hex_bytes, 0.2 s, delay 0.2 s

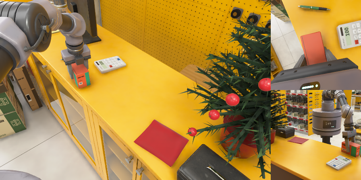R -247 559 715, -11 98 17, 84 0 54, 59. Camera 1580, 2 68 74, 100 -4 0

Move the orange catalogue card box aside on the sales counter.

80080180080080080039C
